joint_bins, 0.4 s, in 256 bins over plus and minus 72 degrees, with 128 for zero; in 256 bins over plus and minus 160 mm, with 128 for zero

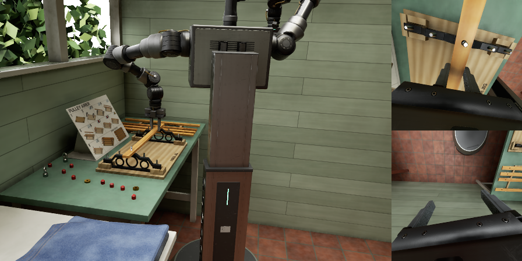R joints -21 146 38 117 -63 45 158, 429 -318 563, 0 0 -100, 0 100 0, 110. L joints 72 56 -117 124 -57 -31 -45, 317 349 101, 1 0 -100, -27 -96 0, 31. Torso joints 935. Base. Camera -1454 262 642, 95 -8 -30, -7 -100 3

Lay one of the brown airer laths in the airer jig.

128 128 128 128 128 128 128 255 126 130 128 128 131 125 125 108 128 128 128 128
